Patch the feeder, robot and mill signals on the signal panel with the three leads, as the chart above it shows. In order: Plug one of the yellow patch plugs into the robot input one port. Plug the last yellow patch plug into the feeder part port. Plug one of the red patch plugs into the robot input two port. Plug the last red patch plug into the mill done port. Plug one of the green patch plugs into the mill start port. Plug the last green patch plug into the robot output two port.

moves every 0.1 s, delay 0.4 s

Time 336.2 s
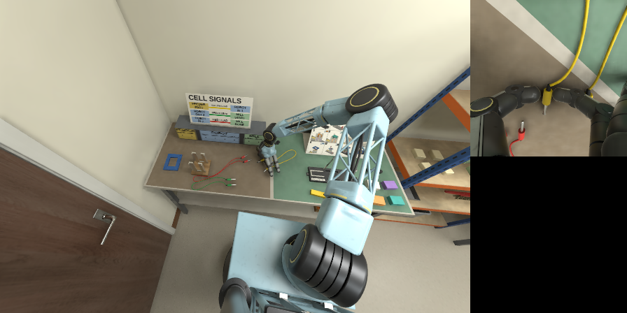C556 R547749413496600494551497414016t500476657i530624658m500515660r470625657e611594368

R500502498499499499500t500509496i500498502m500485491r500496504
R500500498t500515491i500494505m500476482r500493506
R500497499t500517491i500491508m500474481r500493506
R500491500500500500500t500518491i500491507m500473481r500492506
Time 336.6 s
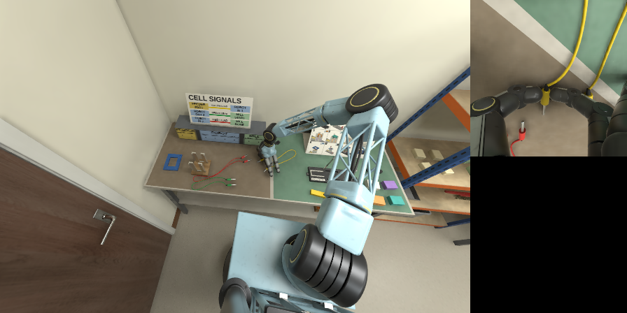C556 R547749413495600494549497413009t500479657i530624658m500511660r470625657e611594368

R500485501t500518491i500492506r500492506
R500480500i500494504r500492506
R500479500m500472480r500492505
R500482500r500492505
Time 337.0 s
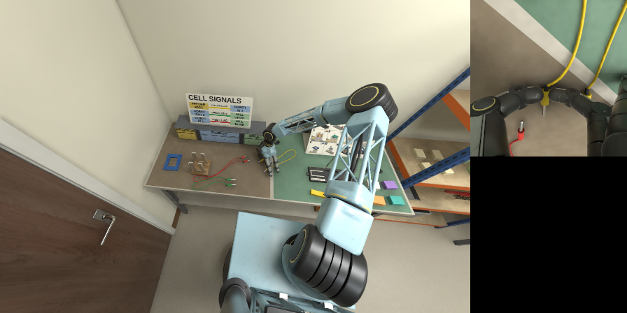C556 R548749412496600493550496414005t500481656i530617664m500509659r470618663e610594368

R500487500i500502498r500492505
R500492500r500492505
hold
hold
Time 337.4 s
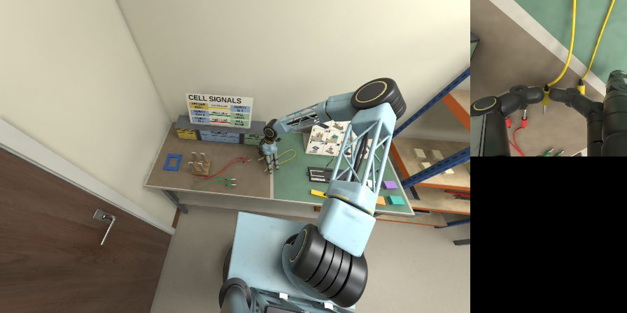C556 R548741412496600494550497414005t500481657i530605672m500510659r470608670e611588366

hold
R486497501500508500500
R470494503500517500500
R455489507499524500500e468492513
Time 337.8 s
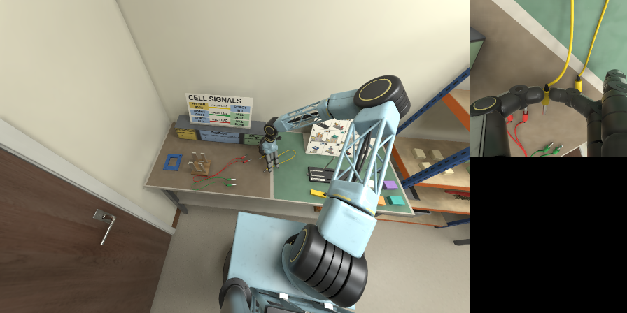C556 R547738412496600494550496414005t500481657i530602674m500510660r470599675e611586365

R448486510499528499500e463492514
R446487511499531499500e458491514
R445491512499531500500
R446495515499531500500
